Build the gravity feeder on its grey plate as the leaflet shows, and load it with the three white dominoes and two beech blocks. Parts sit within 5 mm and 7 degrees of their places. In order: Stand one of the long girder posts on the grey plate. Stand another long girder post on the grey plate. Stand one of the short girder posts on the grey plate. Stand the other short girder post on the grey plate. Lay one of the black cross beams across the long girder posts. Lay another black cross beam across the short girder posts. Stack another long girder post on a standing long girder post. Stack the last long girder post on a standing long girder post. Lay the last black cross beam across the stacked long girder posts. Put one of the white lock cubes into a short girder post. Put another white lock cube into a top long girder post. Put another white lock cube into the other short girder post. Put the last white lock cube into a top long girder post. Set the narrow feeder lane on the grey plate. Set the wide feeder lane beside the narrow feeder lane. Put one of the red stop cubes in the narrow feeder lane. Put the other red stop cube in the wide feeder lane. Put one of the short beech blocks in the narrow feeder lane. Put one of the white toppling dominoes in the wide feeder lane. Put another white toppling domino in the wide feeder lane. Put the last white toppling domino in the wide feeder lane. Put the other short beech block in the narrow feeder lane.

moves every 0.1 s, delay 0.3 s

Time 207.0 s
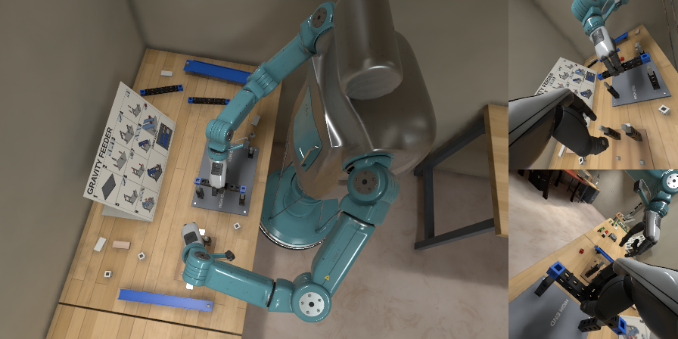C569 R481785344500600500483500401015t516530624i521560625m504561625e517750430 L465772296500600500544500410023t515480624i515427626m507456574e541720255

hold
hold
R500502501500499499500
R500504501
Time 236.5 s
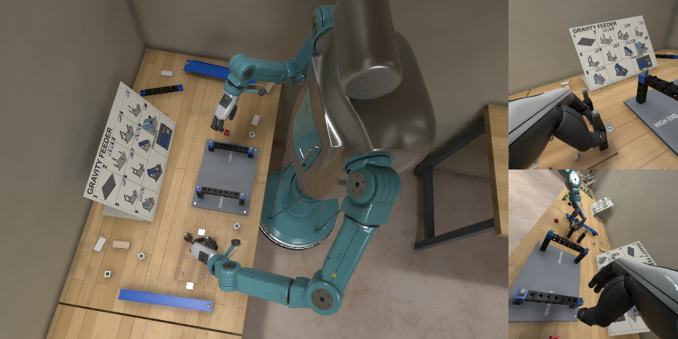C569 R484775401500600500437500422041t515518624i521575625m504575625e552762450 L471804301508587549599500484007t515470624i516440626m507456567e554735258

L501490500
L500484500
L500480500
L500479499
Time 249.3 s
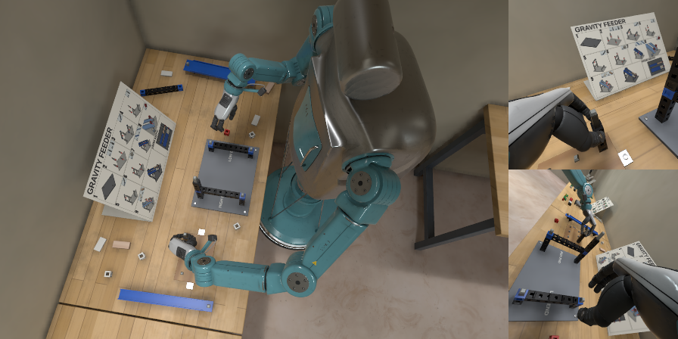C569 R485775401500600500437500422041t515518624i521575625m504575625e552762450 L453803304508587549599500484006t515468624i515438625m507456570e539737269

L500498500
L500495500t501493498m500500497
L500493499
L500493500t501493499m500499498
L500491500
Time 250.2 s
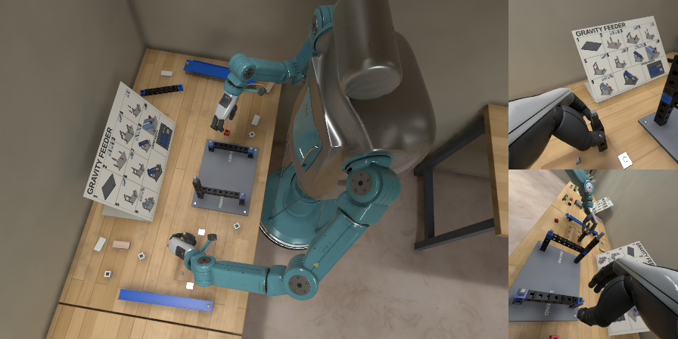C569 R484775401500600500437500422041t515518624i521575625m504575625e552762450 L453799304508587549599500484007t515468624i515438625m507455564e540736267

L500492501
L500498500
hold
hold
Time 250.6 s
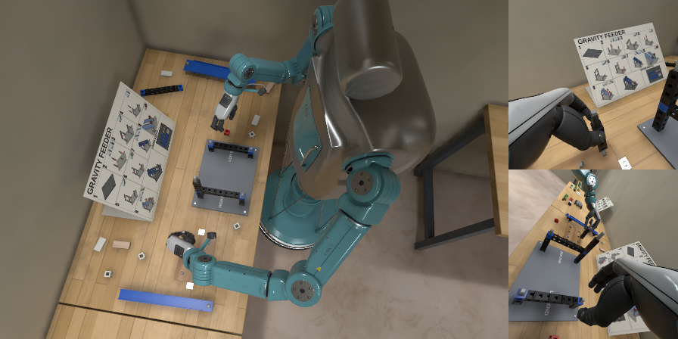C569 R485775401500600500437500422041t515518624i521575625m504575625e552762450 L453792304508587549599500484007t515468624i515438625m507455564e541732263

L500494501
L500487502
L499479501
L499474501
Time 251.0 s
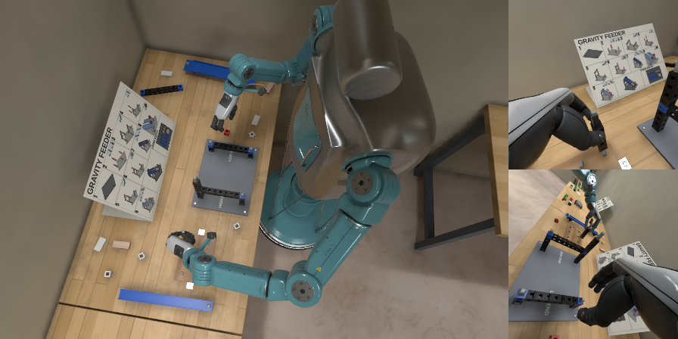C569 R484775401500600500437500422041t515518624i521575625m504575625e552762450 L453792304508587549599500484007t515468624i515438625m507455564e541732263

L499472499
L500472498
L504474501
L508478505
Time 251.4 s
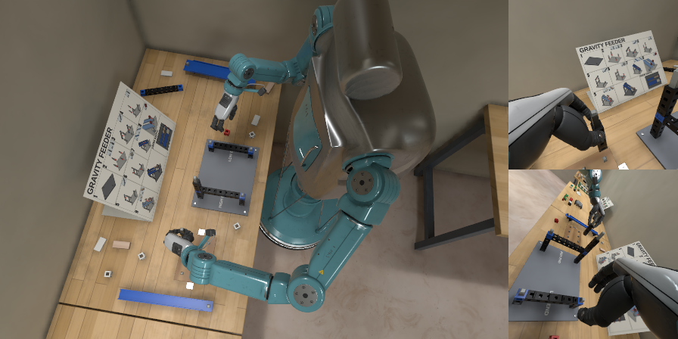C569 R484775401500600500437500422041t515518624i521575625m504575625e552762450 L453783304508587549599500484007t515468624i515438625m507455564e541729260

L515484510
L521490513
L525494516
L524494517
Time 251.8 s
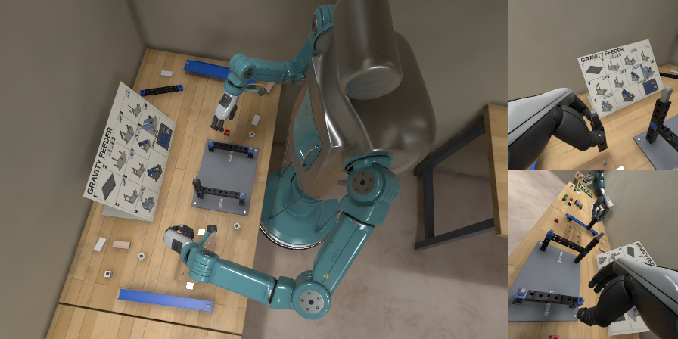C569 R484775401500600500437500422041t515518624i521575625m504575625e552762450 L455773305508587549599500484007t515468624i515438625m507455564e543724256

L524493516e513491491
L524493516
L523494516
L523497517
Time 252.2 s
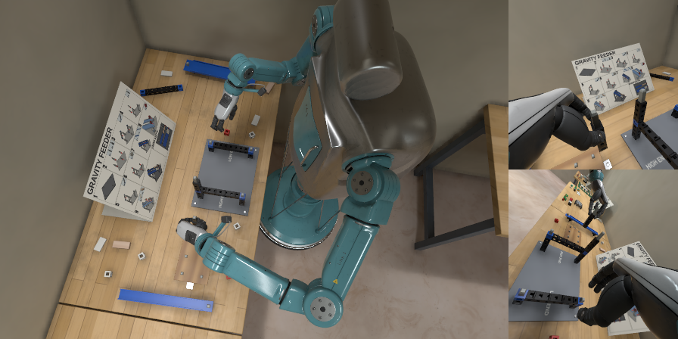C569 R485775401500600500437500422041t515518624i521575625m504575625e552762450 L465770311508587549599500485007t515468624i515438625m507455564e549722252

L523498518
L522499518
L522501518
L522502517
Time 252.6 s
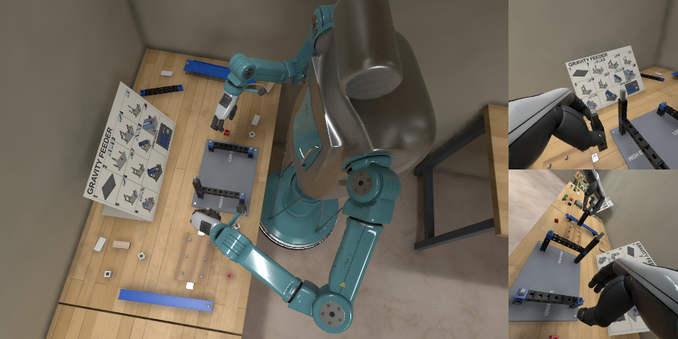C569 R484775401500600500437500422041t515518624i521575625m504575625e552762450 L475768318508587549599500485007t515468624i515438625m507455564e554719249

L524502517
L524502518
L523502518
L521502519
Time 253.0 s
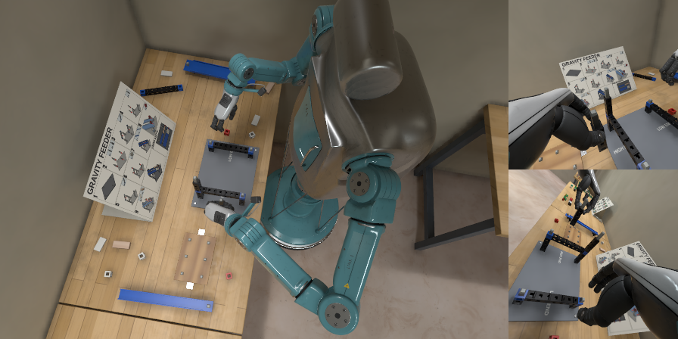C569 R484775401500600500437500422041t515518624i521575625m504575625e552762450 L485768325508587549599500484007t515468624i515438625m507455564e558720248

L521501518t502492498m500500499
L520500518
L514501515
L507503513
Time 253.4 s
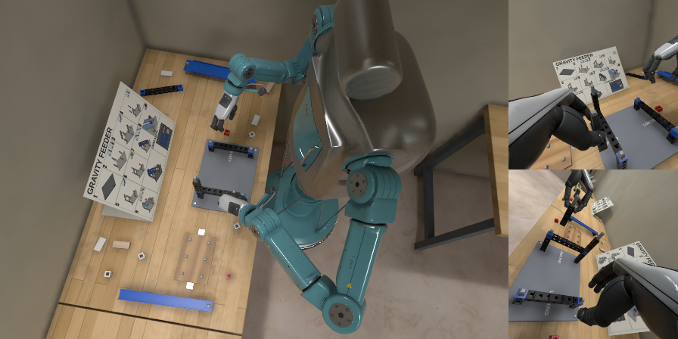C569 R484775401500600500437500422041t515518624i521575625m504575625e552762450 L495769332508587549599500484007t515468624i515438625m507455564e562722248

L502505510
L501505508
L500504504
L500503501
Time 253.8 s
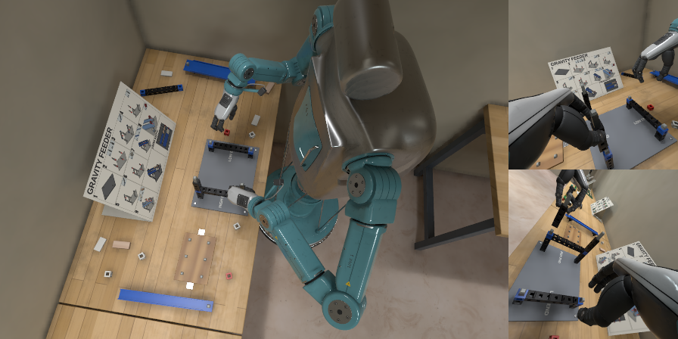C569 R485775401500600500437500422041t515518624i521575625m504575625e552762450 L500770338508587549599500484007t516468624i515438625m507455563e563726250

hold
hold
hold
L500502500
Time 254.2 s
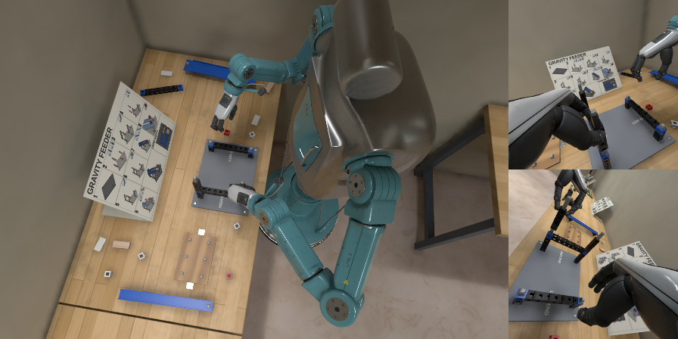C569 R484775401500600500437500422041t515518624i521575625m504575625e552762450 L500771339508587549599500484007t516468624i515438625m507455563e563729252

L501503500499501501500
L502504500
L502503499500501501500
L501502499500501501500
hold
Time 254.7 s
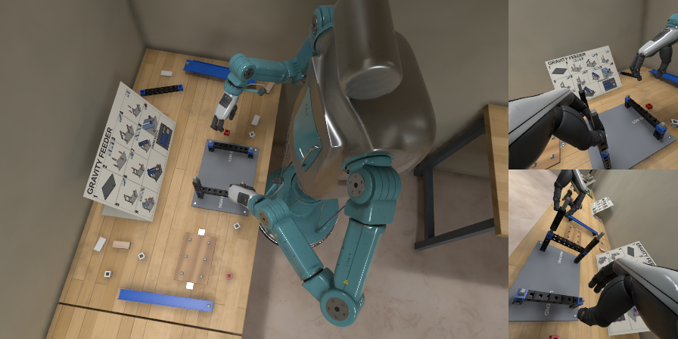C569 R484775401500600500437500422041t515518624i521575625m504575625e552762450 L500772339508587549599500483007t516468624i515438625m507455563e563729252

hold
hold
L500502500t500492498
L500503501
L500504501
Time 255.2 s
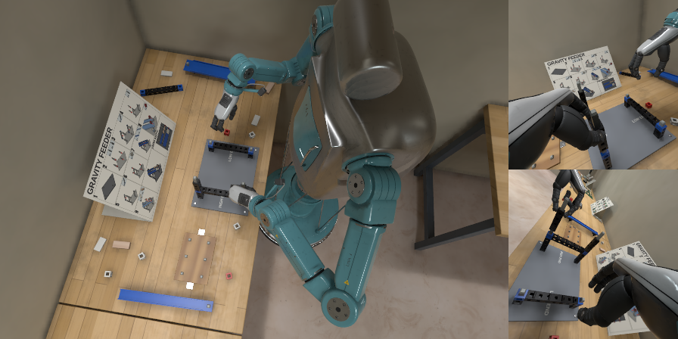C569 R484775401500600500437500422041t515518624i521575625m504575625e552762450 L501773339507587549598501482007t516468624i515438625m507455563e564729252

L500505500
L500506500
L500506500
L500506501
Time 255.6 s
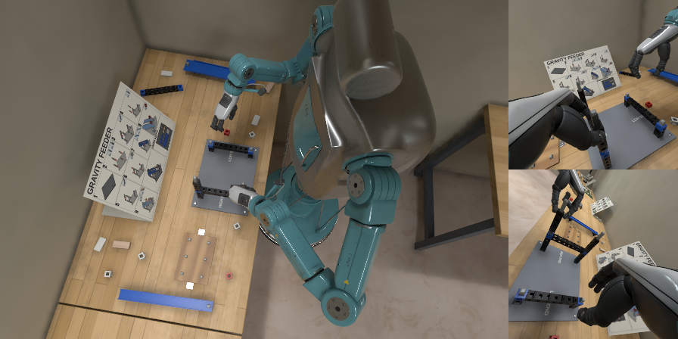C569 R484775401500600500437500422041t515518624i521575625m504575625e552762450 L501774339507587549598501483007t516468624i515438625m507455563e564729252

L500506501
L500506500
L500505500
L500504500
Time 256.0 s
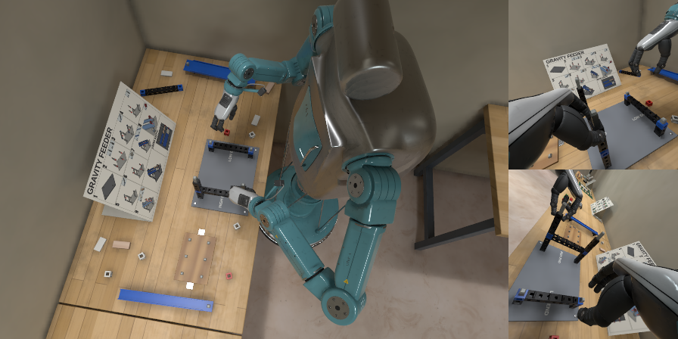C569 R484775401500600500437500422041t515518624i521575625m504575625e552762450 L501777340507587549598501482007t516468624i515438625m507455563e564730253

L500504500
hold
hold
L500502500
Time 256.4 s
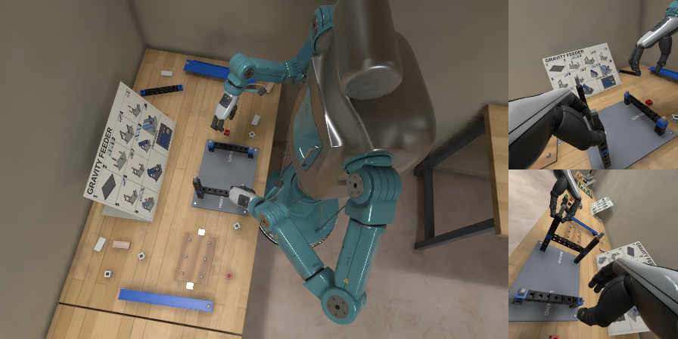C569 R485775401500600500437500422041t515518624i521575625m504575625e552762450 L501778340507587549598502482007t516468624i515438625m507455563e565731253

hold
hold
hold
hold
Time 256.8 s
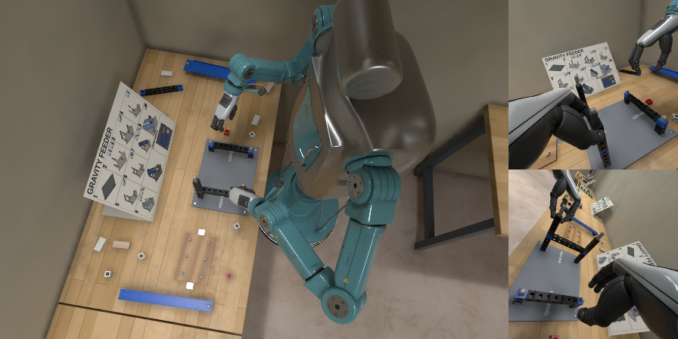C569 R485775401500600500437500422041t515518624i521575625m504575625e552762450 L501779340507587549598501482004t516466624i516440625m507455563e565731253

hold
hold
hold
hold
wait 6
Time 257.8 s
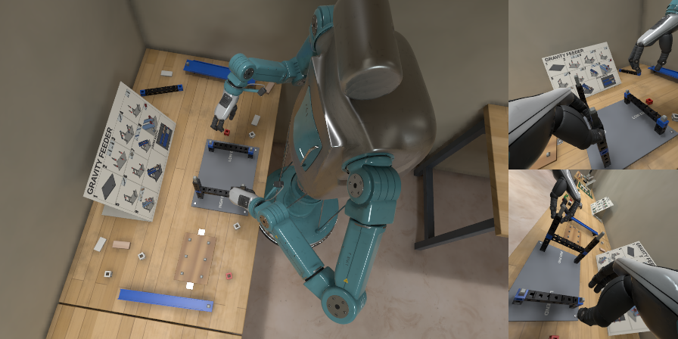C569 R485775401500600500437500422041t515518624i521575625m504575625e552762450 L501779340507587549598501483002t516465624i516440624m507455563e565731253

hold
hold
hold
hold
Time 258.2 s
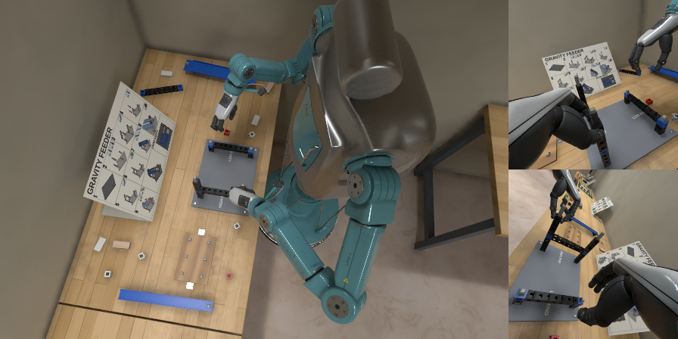C569 R485775401500600500437500422041t515518624i521575625m504575625e552762450 L501779340507587549598501483002t516465624i516440624m507455563e565731253

Lt499498499i500502499
Lt501500500i500501500
Lt500501500i500499500
Lt500502500i500498500
Lt500502500i500497500
Lt500503500i500497500
Lt500510501i500491501m500501504
Lt499510501m500501506
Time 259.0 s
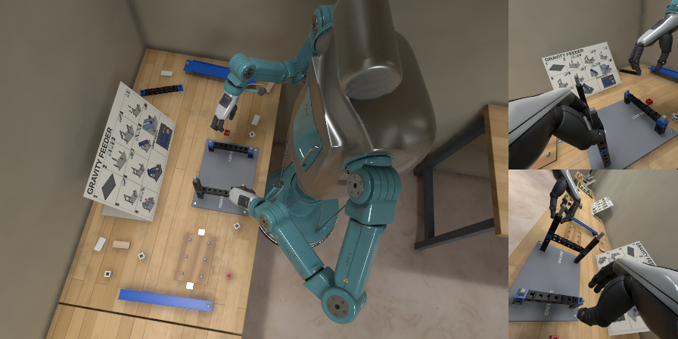C569 R485775401500600500437500422041t515518624i521575625m504575625e552762450 L501779340507587549598501483005t516467624i516439624m507455563e565731253

Lt499508500i499493500m500500506
Lm499500506
Lt500502500i500498500m499500506
hold
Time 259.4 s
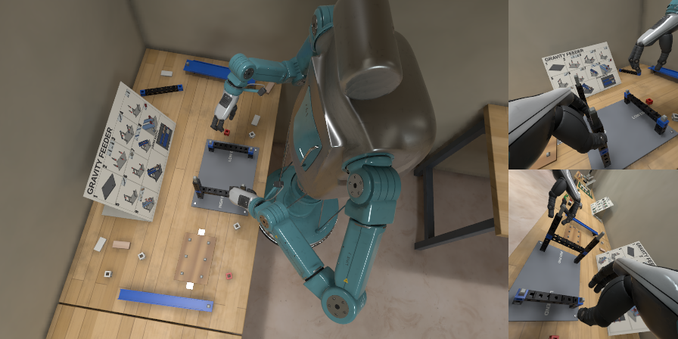C569 R484775401500600500437500422041t515518624i521575625m504575625e552762450 L501779340507587549598501483016t516475624i516431625m507456566e565731253

L500499497m500500502
L499497493
L498496489
L498495485
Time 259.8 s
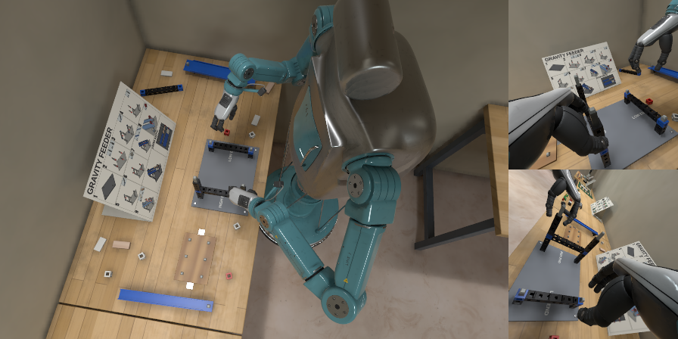C569 R484775401500600500437500422041t515518624i521575625m504575625e552762450 L501779340507587549598501483022t515479624i515427625m506457573e565731253

L498494482
L499494481
L499493481
L498492480
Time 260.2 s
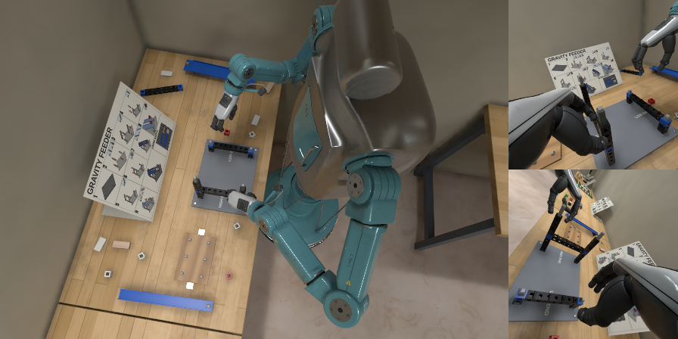C569 R484775401500600500437500422041t515518624i521575625m504575625e552762450 L500778335507587549598501482022t515479624i516427625m506457574e566727251

L498493483
L498495487
L498496492
L499498496
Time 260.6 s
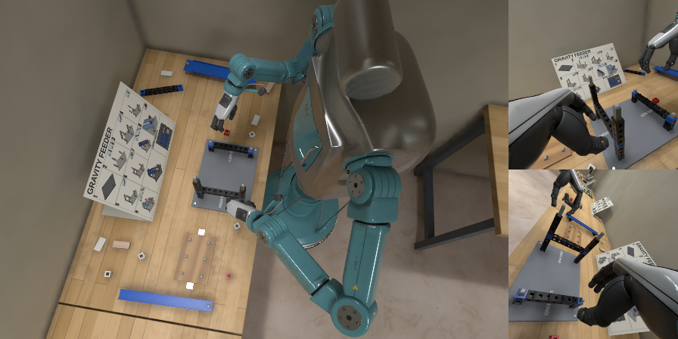C569 R485775401500600500437500422041t515518624i521575625m504575625e552762450 L499775327507587549598501483022t515479624i516427625m506457574e567719246

hold
hold
B500500501
B500499508
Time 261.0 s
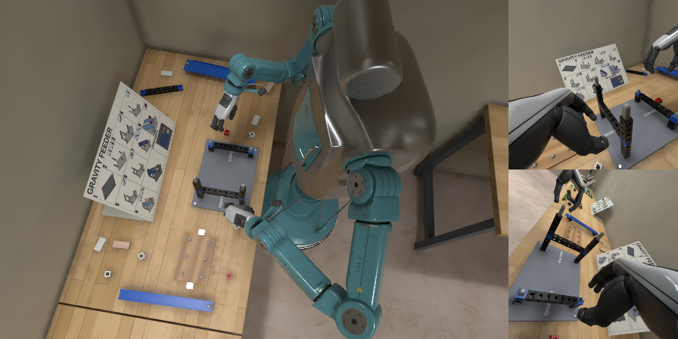C569 R484775401500600500437500422041t515518624i521575625m504575625e552762450 L498773323507587549598501483022t515479624i516427625m506457574e568716245

B500499521
B500498536
B500496550
B500495560
B500495567
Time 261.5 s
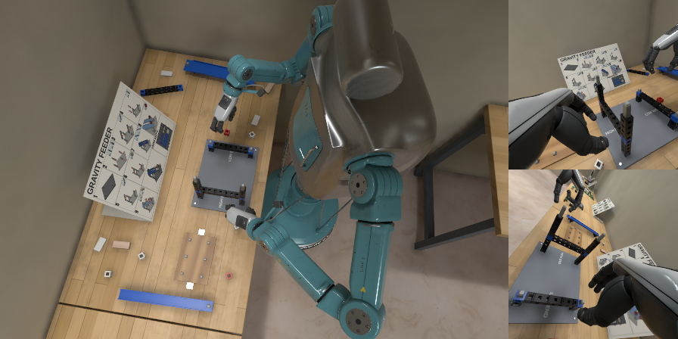C569 R484775399500600500439500420041t515518624i521575625m504575625e550762450 L500773322506587549599501485022t515479624i516427625m506457574e572716245

B500495570
R500500499 B500495570
B500496567
B500496560
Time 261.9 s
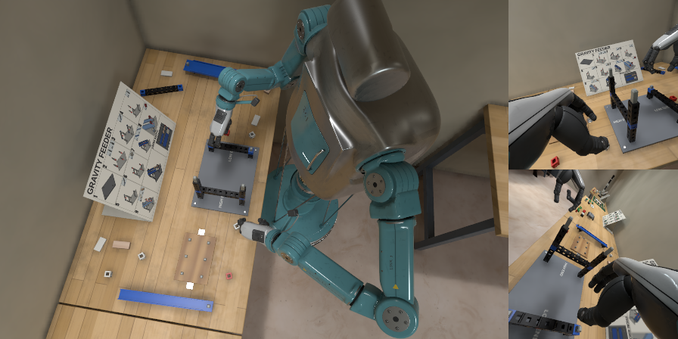C569 R481775384500600500454500411041t515518624i521575625m504575625e537762445 L510773311497587549600501503022t515479624i516427625m506457574e595716247

B500496550
B500497538
B500499524
hold
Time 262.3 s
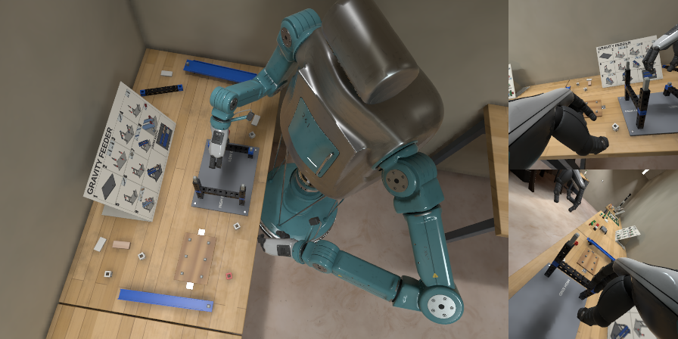C569 R481775365500600500473500404041t515518624i521575625m504575625e524762437 L525773300487587548597501523022t515479624i516427625m506457574e620716255

hold
hold
hold
hold
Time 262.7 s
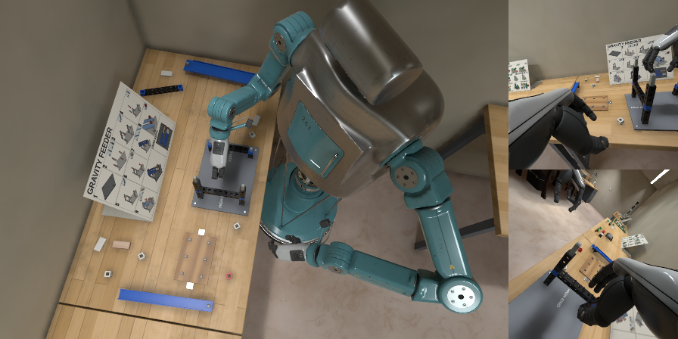C569 R482775358500600500481500402041t515518624i521575625m504575625e519762434 L531773297484587546595501531022t515479624i516427625m506457574e630716260

R499500501
R495500508500499501500
R490500516500498502500
R485500527500497504500
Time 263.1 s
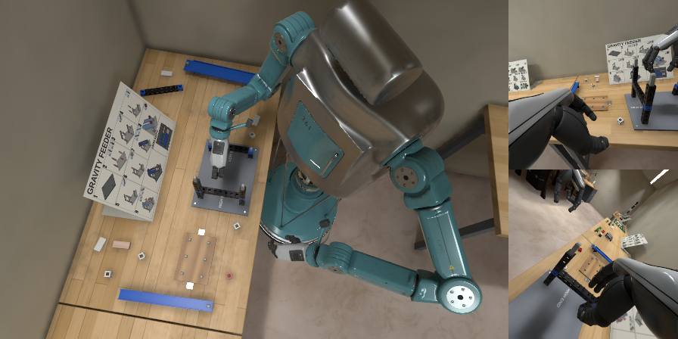C569 R482775359500600500481500402041t515518624i521575625m504575625e519762434 L531773297484587546595501530022t515479624i516427625m506457574e629716260

R480501535500496505500
R479500539501495506500
R480499539501495506500e500490532
R480499537501496506500
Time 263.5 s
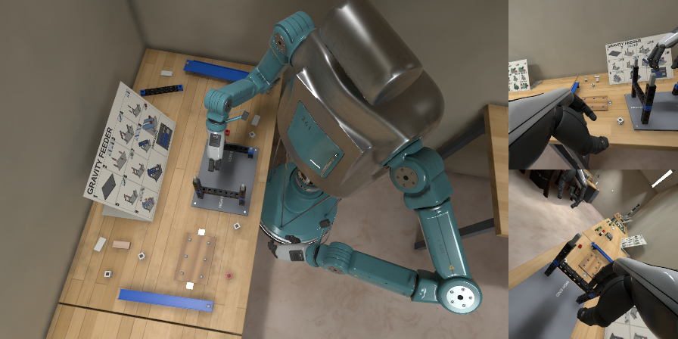C569 R477775367496600500484499401041t515518624i521575625m504575625e518761440 L531773297484587546595501531022t515479624i516427625m506457574e629716260

R479500536500496505500
R478499537501496505500
R477499537501496506500e502487524
R478499537500495506500
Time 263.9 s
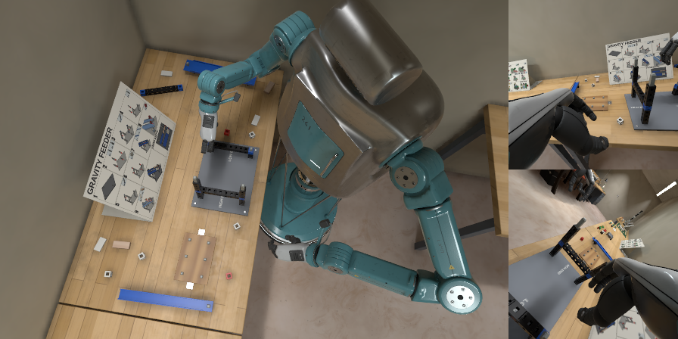C569 R469774383487599500491499400041t515518624i521575625m504575625e518756454 L531773297484587547595501531022t515479624i516427625m506457574e629716260

R479500538500495506500
R478501539501496506500
R476502539501496506500e503490514
R475503539500496505500
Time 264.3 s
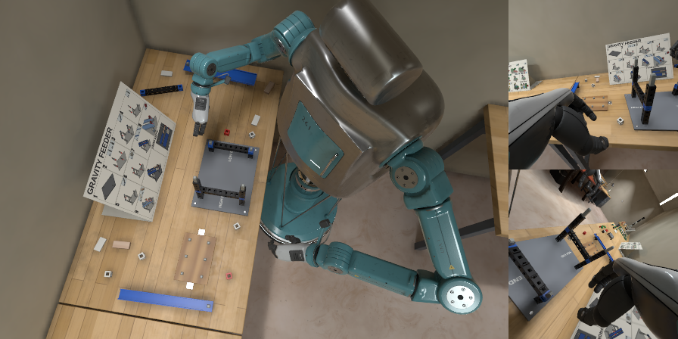C569 R460774399479598499498499400041t515518624i521575625m504575625e520751465 L531773297484587546595501531022t515479624i516427625m506457574e629716260

R475506538500497505500
R475506537500497506500
R476505536500497506500
R477504537500497505500
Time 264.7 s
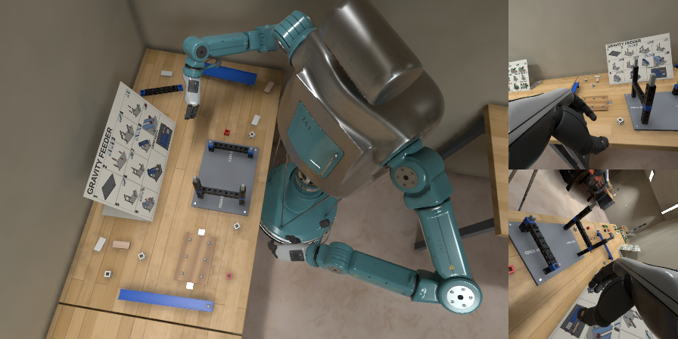C569 R451775416472596498504499400041t515518624i521575625m504575625e521746471 L531773297484587546595501531022t515479624i516427625m506457574e629716260

R478504537500496505500
R477503536500496505500
R476502534500497506500
R475502535500497506500
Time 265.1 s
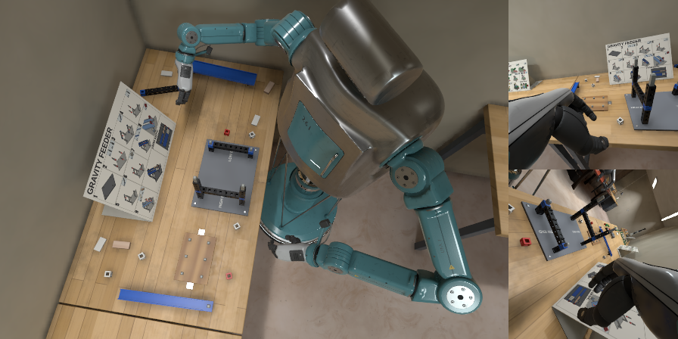C569 R441777432464593496509499400041t515518624i521575625m504575625e520743475 L531773297484587546595501531022t515479624i516427625m506457574e629716260

R475503537500497506500
R475505538499497505500
R477506537499497505500
R481505531500497504500
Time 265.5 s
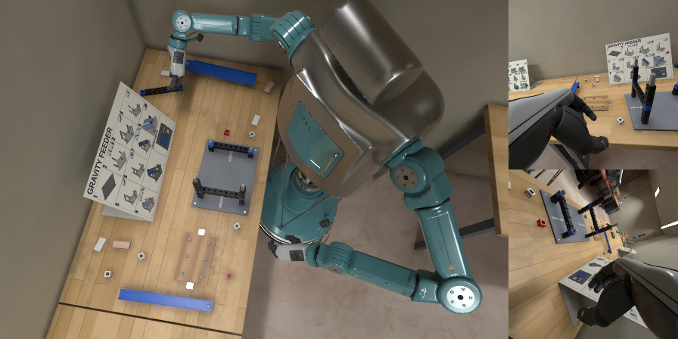C569 R431778447457590493514499401041t515518624i521575625m504575625e516739477 L531773297484587546595501531022t515479624i516427625m506457574e629716260

R486504522501498503500
R492502511
R498500504501500501500
hold
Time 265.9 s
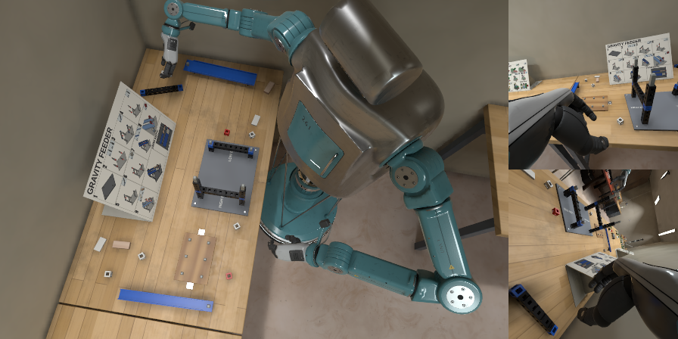C569 R423780462452587490519499402041t515518624i521575625m504575625e507735477 L531773297484587546595501531022t515479624i516427625m506457574e629716260

hold
hold
R499504500e498505496 L500503500
R498511500e497514494 L500509500e501513502
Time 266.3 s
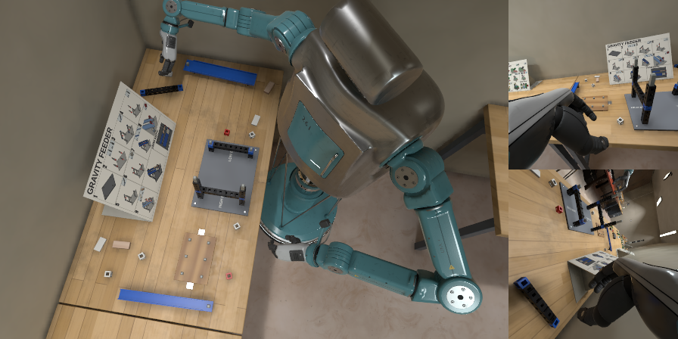C569 R421780464451586491519500402041t515518624i521575625m504575625e505734477 L531773297484587546595501531022t515479624i516427625m506457574e629716260

R499519499e498523494 L500518500e502524503
R500525500e499527494 L500525500e502530503
R500526500e498527494 L500526500e501530503
R500525500e498526495 L500524500e501528503
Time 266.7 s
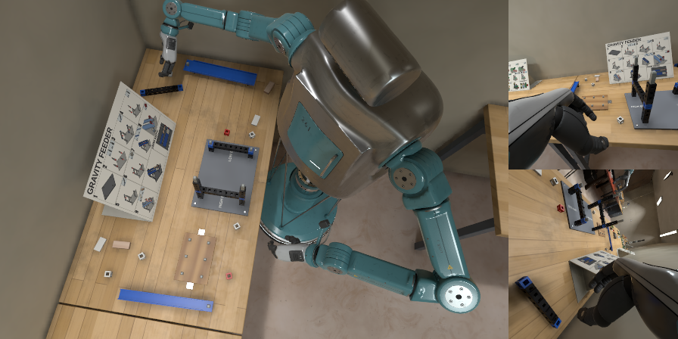C569 R421783464451587491519500402041t515518624i521575625m504575625e505737476 L531776297484587546595501531022t515479624i516427625m506457574e629718260

R500519500e499524497 L500519500e501525501
R499510500e499519498 L500511500e502519501
hold
R500500500
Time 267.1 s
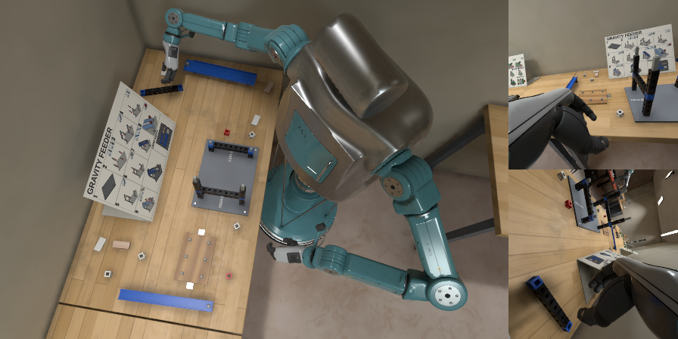C569 R421794463451587491519500402041t515518624i521575625m504575625e504748473 L531786297484587546595501530022t515479624i516427625m506457574e630730261

hold
hold
hold
R500501500 L500501500
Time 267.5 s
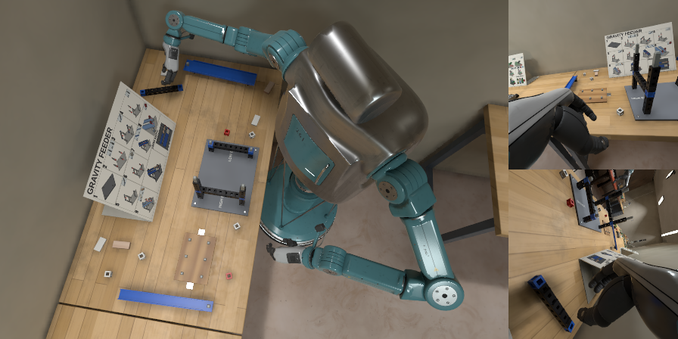C569 R421795464451586491519500402041t515518624i521575625m504575625e504753473 L531788297484587546595501531022t515479624i516427625m506457574e631735262

R500506500e499506499 L500506500e500508502
R500514500e499515497 L500515500e501518502
R500521500e499522497 L500521500e501525502
R500522500e499524497 L500522500e501525501
R500518500e499521498 L500518500e500521500
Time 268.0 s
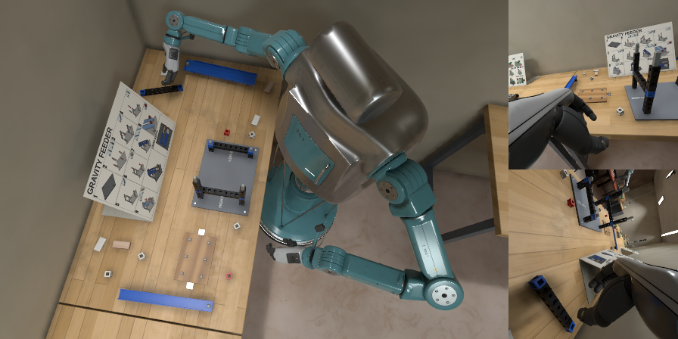C569 R421796464451586491519500402041t515518624i521575625m504575625e504753473 L531789297484587546595501531022t515479624i516427625m506457574e631736262

R500509500 L500509500
hold
Le501503502
hold
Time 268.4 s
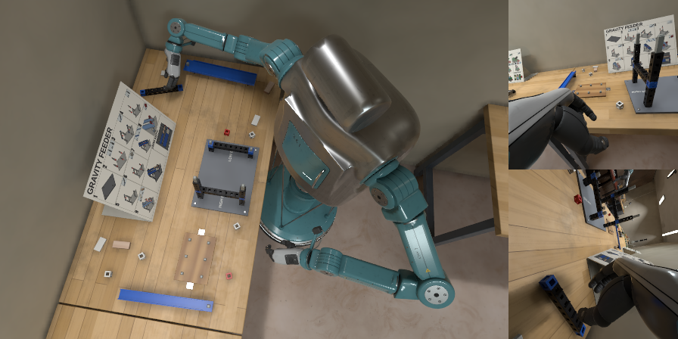C569 R421805464451587491519500402041t515518624i521575625m504575625e503763471 L531798297484587547595501531022t515479624i516427625m506457574e631746262

hold
hold
R497504501
R493508502
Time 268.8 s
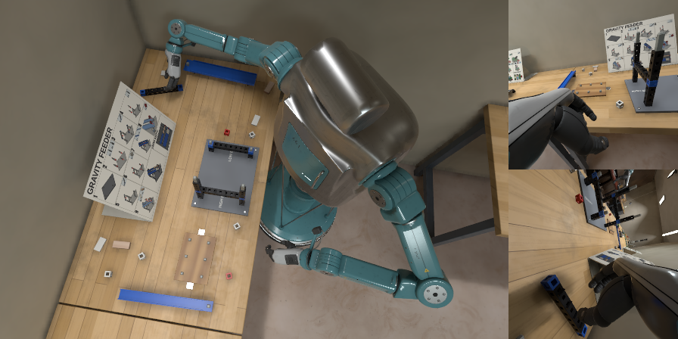C569 R421805464451587491519500402041t515518624i521575625m504575625e504764472 L531798297484587546595501531022t515479624i516427625m506457574e631747263

R488513502
R486516503500499500500
R488513502
R492509500500500500500
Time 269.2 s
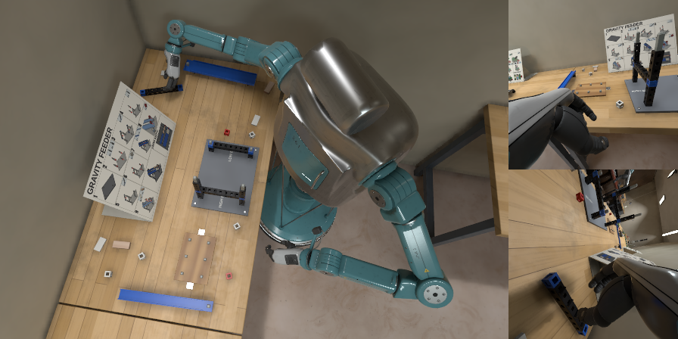C569 R420807464451586491519500402041t515518624i521575625m504575625e502763471 L531798297484587546595501531022t515479624i516427625m506457574e631747263

R496506499
hold
R499501500
hold
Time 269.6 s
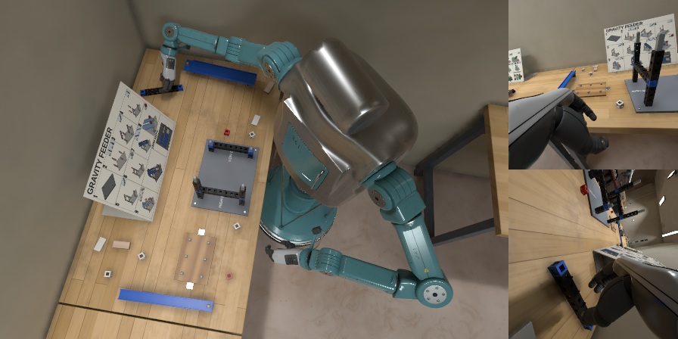C569 R415812465451586490520500402041t515518624i521575625m504575625e495761469 L531798297484587546595501531022t515479624i516427625m506457574e631747263

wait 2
R500503500t501501500
R499506500
R498509500t501505500i500498500m500499500
R498510499t500501500
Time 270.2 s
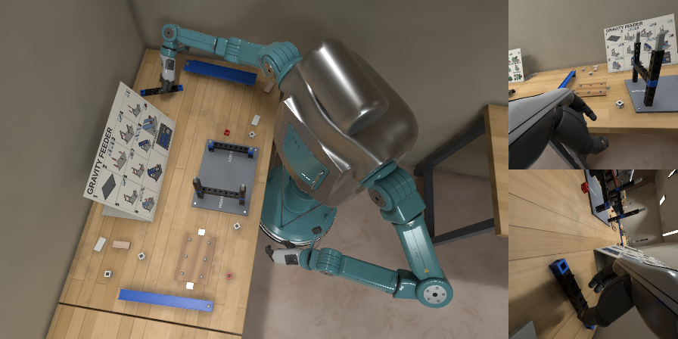C569 R414813465451586490520500402041t515518624i521575625m504575625e495761469 L531798297484587546595501531022t515479624i516427625m506457574e631747263

R498510499500499500500t500503500
R498510499t500499500m500499500
R498507499t500503500i500499500
R499505500t500499500m500499500
